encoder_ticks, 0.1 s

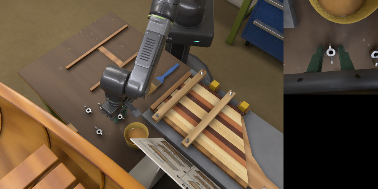R joints 15 55 67 0 58 -71, 631 -217 15, 0 0 -100, 83 -56 0, 30. Torso joints 447. Base. Camera 1040 -97 846, -52 -6 -85, -14 99 2
2216,2679,2805,2050,2706,1244,30,447,0,0,2048

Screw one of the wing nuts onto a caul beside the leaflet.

2216,2679,2805,2050,2706,1244,0,447,0,0,2048
